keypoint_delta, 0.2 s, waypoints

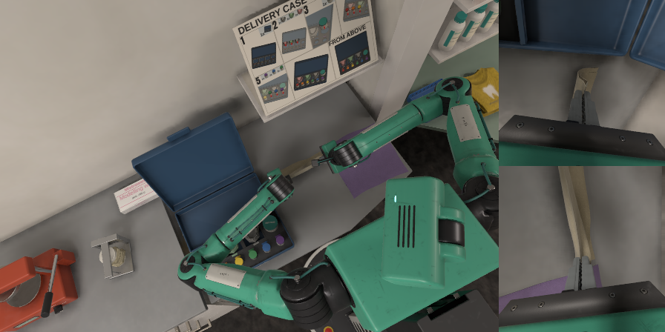R 108 1293 535, -31 90 30, -40 -41 82, 2. L -63 1292 454, -5 90 43, -40 -41 82, 2. Base. Camera 1365, -13 92 37, 99 14 0

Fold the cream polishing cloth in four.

R510518479503502494506507488 L510519479505506486502501493 B500501500
